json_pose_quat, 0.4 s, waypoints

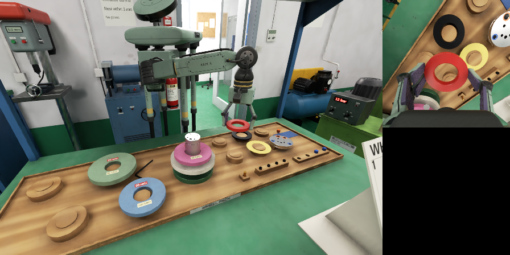R 548 512 118, 0 0 -100, 18 98 0, 89. Base. Camera 1187 513 418, -85 -26 -45, -28 96 -1
{"arm": {"position": [0.548, 0.512, 0.118], "rotation": [0.001, -0.088, -0.996, 0.001], "gripper": 0.089}, "base": [0.000, 0.000, 0.000]}

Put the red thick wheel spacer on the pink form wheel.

{"arm": {"position": [0.678, 0.417, 0.169], "rotation": [-0.001, -0.089, -0.996, 0.003], "gripper": 0.080}}
